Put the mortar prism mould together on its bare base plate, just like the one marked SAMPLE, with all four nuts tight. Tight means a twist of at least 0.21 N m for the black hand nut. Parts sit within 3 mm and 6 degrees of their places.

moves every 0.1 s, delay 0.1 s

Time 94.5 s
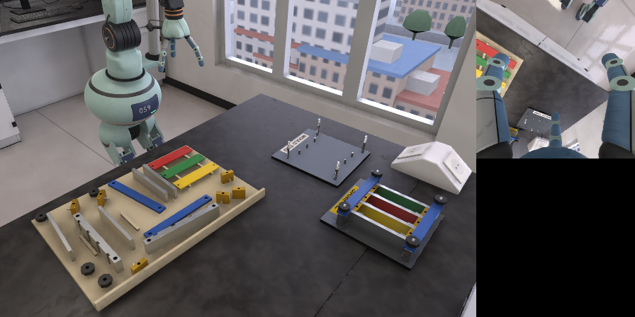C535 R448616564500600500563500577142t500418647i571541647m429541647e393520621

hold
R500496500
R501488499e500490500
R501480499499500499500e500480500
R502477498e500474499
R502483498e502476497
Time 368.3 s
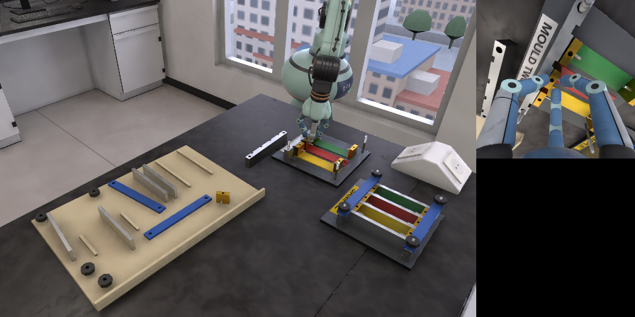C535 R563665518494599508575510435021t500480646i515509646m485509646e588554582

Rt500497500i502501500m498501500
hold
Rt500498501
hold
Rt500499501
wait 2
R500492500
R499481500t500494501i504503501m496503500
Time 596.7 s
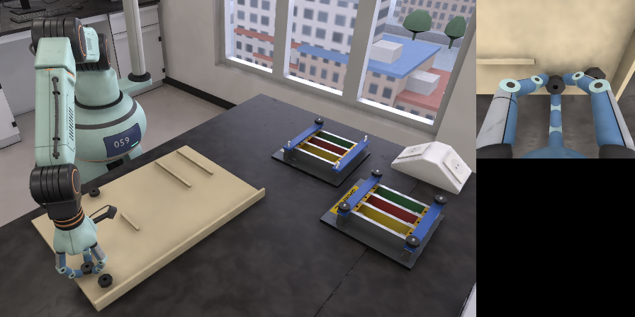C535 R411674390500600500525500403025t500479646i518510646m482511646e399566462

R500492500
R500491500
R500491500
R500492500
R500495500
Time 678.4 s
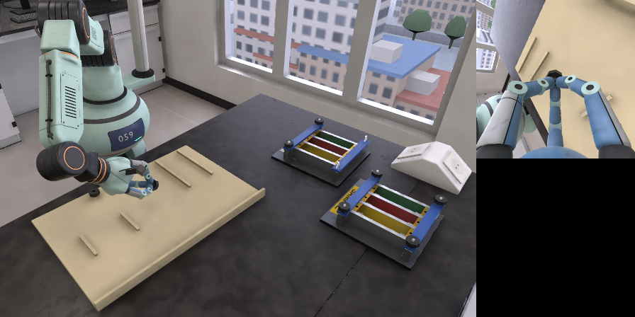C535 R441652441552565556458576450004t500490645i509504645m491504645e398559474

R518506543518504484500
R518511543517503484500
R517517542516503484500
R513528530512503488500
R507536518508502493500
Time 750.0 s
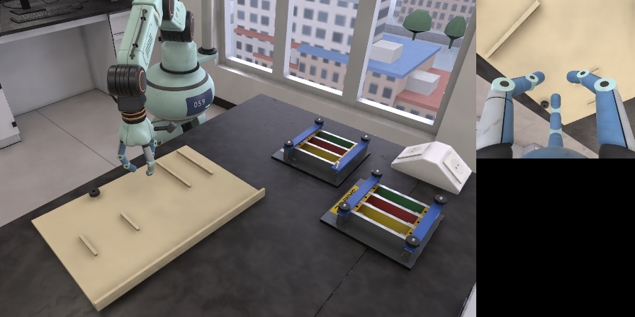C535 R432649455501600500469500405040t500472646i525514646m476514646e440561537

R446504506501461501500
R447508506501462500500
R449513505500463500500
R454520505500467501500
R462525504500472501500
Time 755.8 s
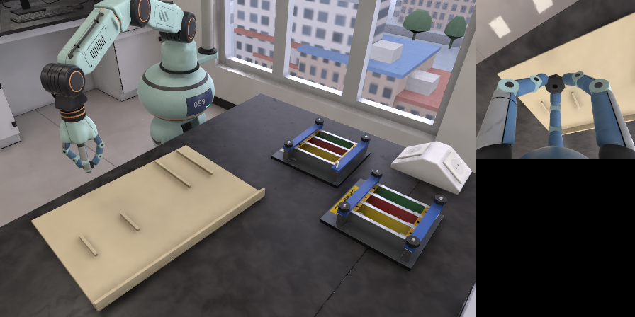C535 R396650458500600500600500491025t500479646i518510646m483510646e421565538

R503500498500467500500
R503500499500466500500
R503501499500466500500
R502501499500467500500
R502501499500471500500
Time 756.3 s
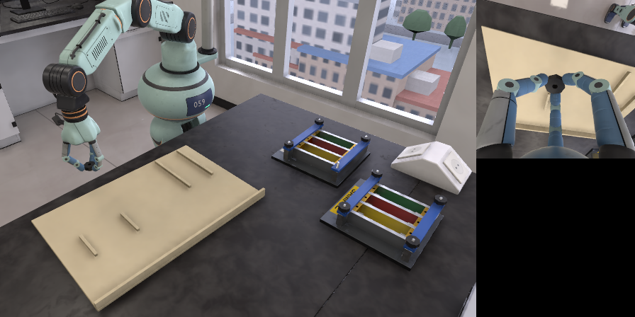C535 R397650458500600501585500553025t500479646i518510646m483510646e421566538

R502501499500475500500
R502501500500481500500
R501501500500487500500
R500501500500493500500
hold
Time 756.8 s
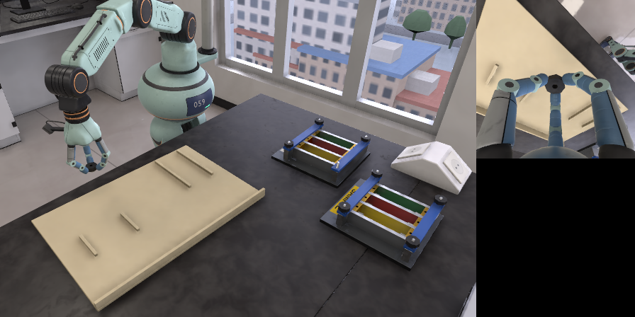C535 R398650457500600501555499583025t500479646i518510646m483510646e422566537

R500500500
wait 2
B500501500
B500503500
B500506500
B500509500
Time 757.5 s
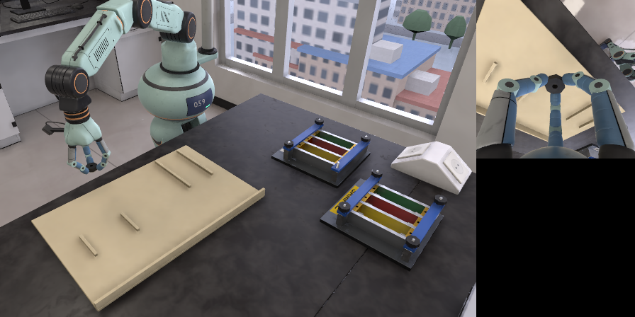C535 R398651458500600501554499584025t500479646i518510646m483510646e422566538

B500511500
B500513500
B500515500
B500517500
B499520500
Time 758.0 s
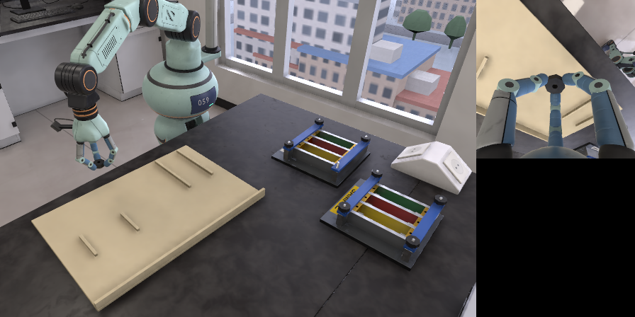C535 R403651462500600501554499584025t500479646i518510646m483510646e426566542

B499522500
Rt500510496i490492495 B500524500
B500525500
B500527500
B499529500
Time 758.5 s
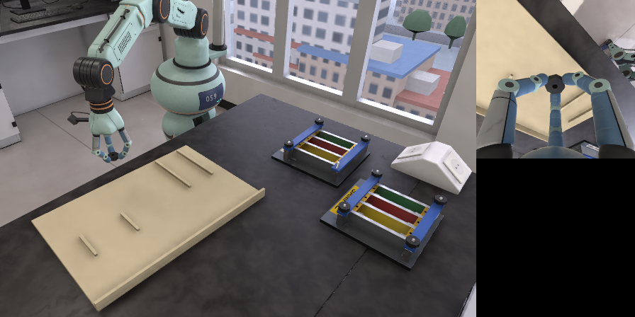C535 R411651472500600501554499584025t500478646i518509646m483510646e435566552

B499531500
B500533500
B500533500
B499534500
B499536501
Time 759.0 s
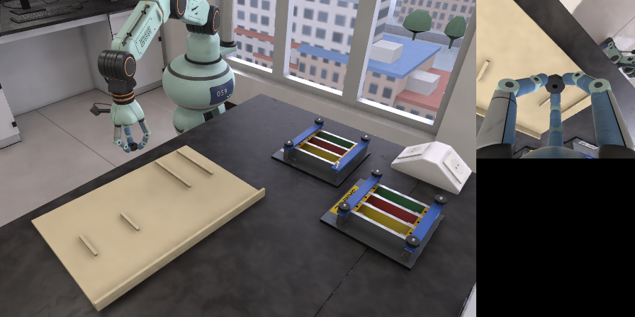C535 R422650485500600501554499584025t500478646i518509646m483510646e446566564

B500537501
Rm510492495 B500538500
B499539500
B499539500
B500540500
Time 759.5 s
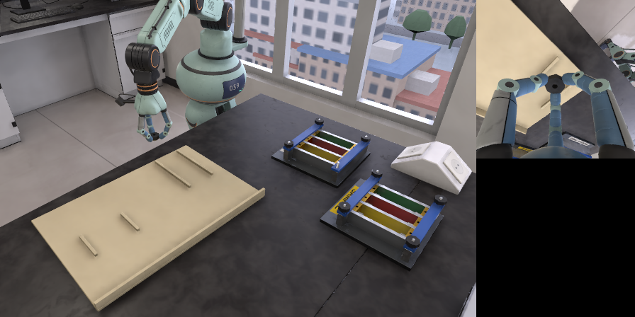C535 R436650500500600501554499584026t500478646i518509646m483509646e460566580

B500539500
B499540500
B499539500
B500540500
B500539500
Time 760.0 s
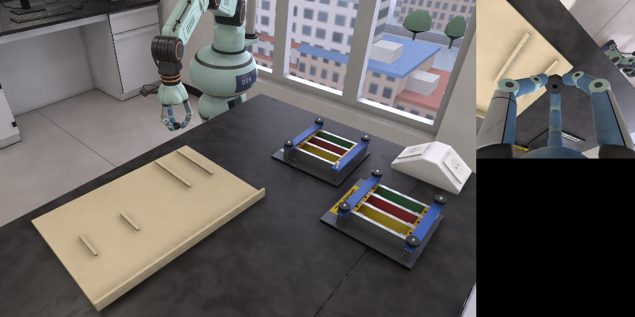C535 R451650516500600501554499584026t500478646i518509646m483509646e474566596

B499539500
B499539500
B499538500
B500537500
B500535500
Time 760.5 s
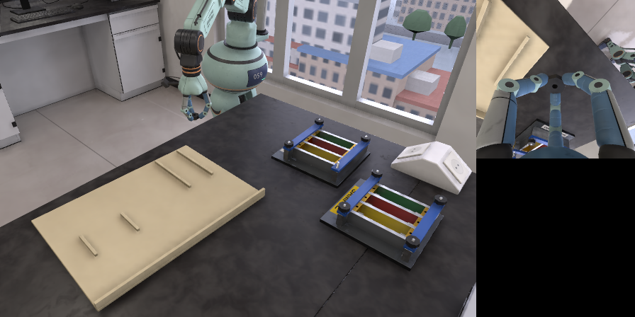C535 R465650532500600501554499584026t500478646i518509646m483509646e488566612

B500534500
B499533501
B499533501
B500531500
B500529500
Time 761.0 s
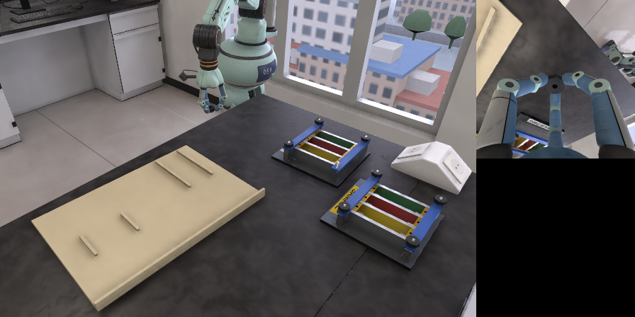C535 R478651546500600501553499585026t500478646i518509646m483509646e501566626

B500527500
B499525500
B499523500
B500521500
B500519500
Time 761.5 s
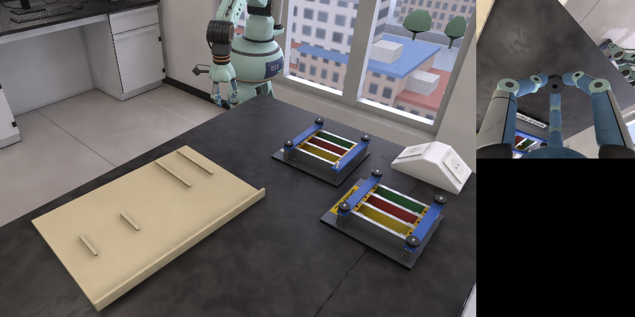C535 R487650557500600501553499585026t500478646i518509646m483509646e511566637

B500517500
B500515500
B500513500
B500511500
B500508500
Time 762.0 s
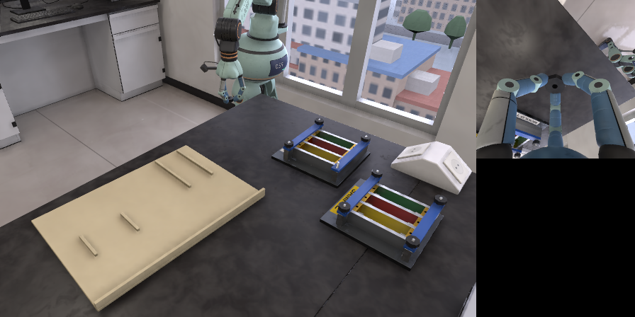C535 R493650564500600501553499585026t500478646i518509646m483509646e517566644

Ri489493495m509491495 B500505500
B500503500
hold
B505500500
B514500500
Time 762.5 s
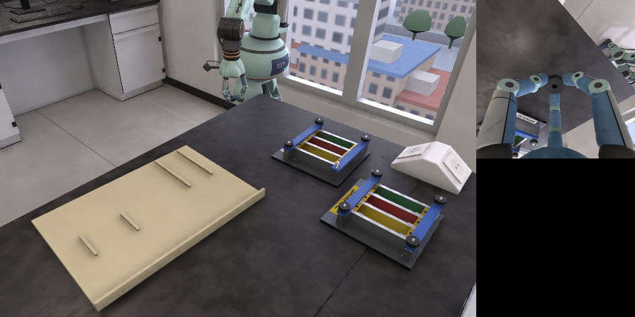C535 R495650566500600501553499585026t500478646i518510646m482509646e519566646

B522500500
B530500501
Rt500511495i491492495m511493494 B537500501
B544501501
B550501500
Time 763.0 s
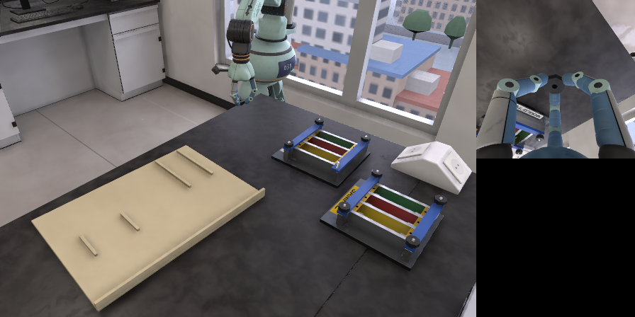C535 R505650557500600501553499585025t500478646i518510646m482509646e528566637

B555500500
B559500501
B563500501
B566501501
B568501501
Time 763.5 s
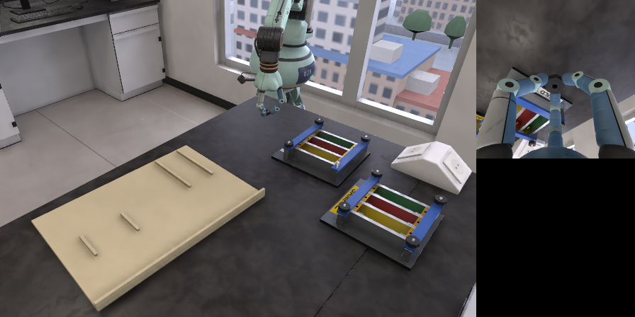C535 R528650536500600501553499585025t500478646i518509646m483509646e552566616

B570500501
B571500501
B569501501
B568501501
B565500501
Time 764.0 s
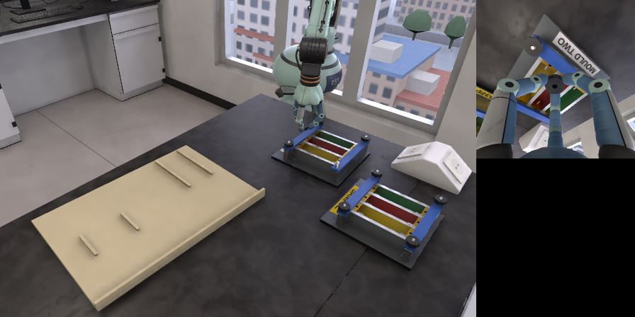C535 R558651510500600501553499585025t500478646i518509646m483509646e581566591

B563500501
B558500501
B553500501
B548501501
B541501501
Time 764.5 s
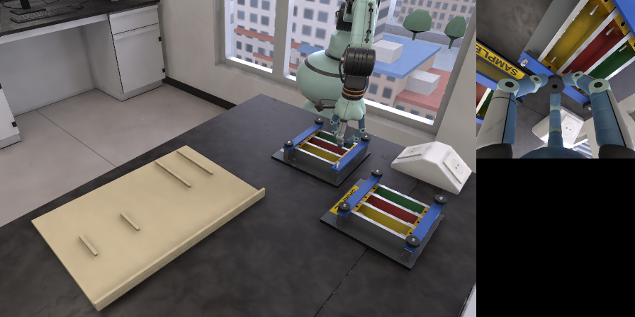C535 R584651488500600501552499585025t500478646i518509646m483509646e606566568

B534500500
B527500500
Rm510492495 B519500500
B511500500
hold
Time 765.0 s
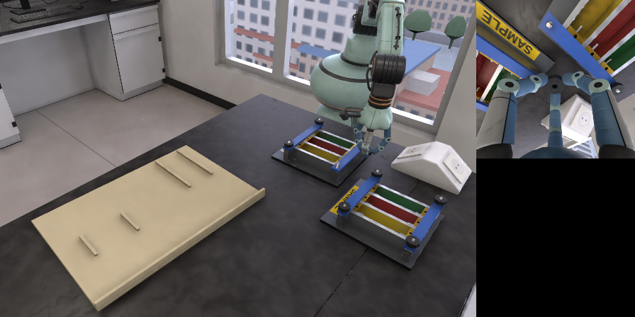C535 R597651476500600501552499585025t500478646i518509646m483509646e619566557

hold
R498493501
R497486500
R492479499500502500500
R483476499500504500500
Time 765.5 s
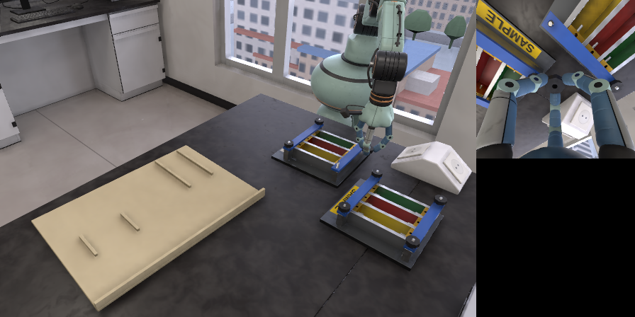C535 R597648476500600501552499585025t500478646i518509646m482509646e620565557

R470481499500506500500
R461491498500507500500
R461506498500502500500
R467518498500497500500
R481526499500497500500
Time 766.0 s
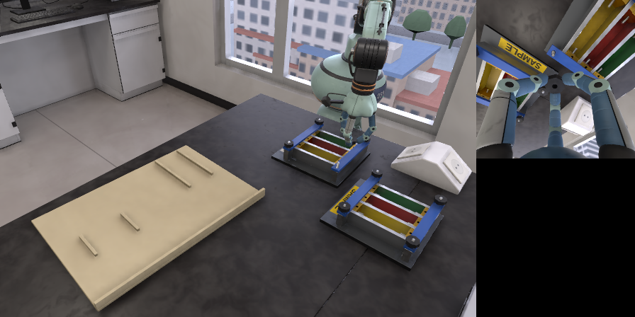C535 R581641475500600501559500581025t500478646i518509646m482509646e611573556

R494530500
R500525500
R500518500
R500509499
hold
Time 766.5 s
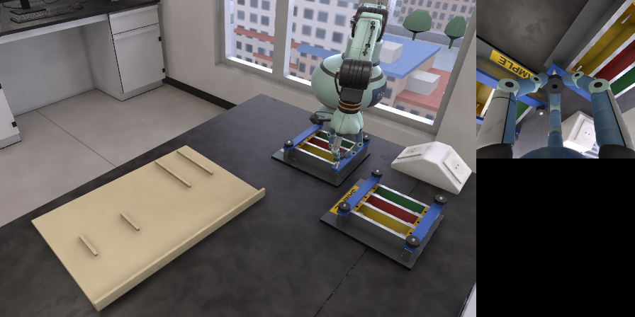C535 R576654475500600501557499582025t500478646i518509646m482509646e608582555

R500500500
hold
hold
R500502500500499500500
R500503501
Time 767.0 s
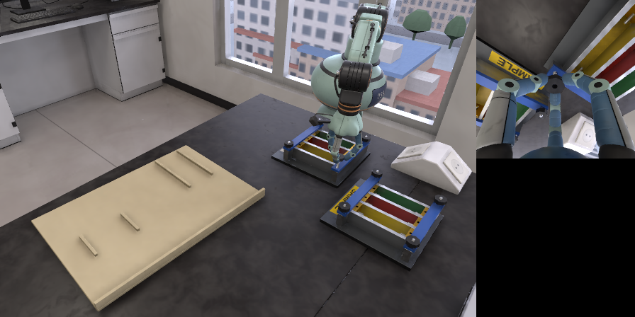C535 R576655475500600501557500582025t500478646i518509646m482509646e608582555

R500503501
R500502500
R500502500
R500503500
R500503500
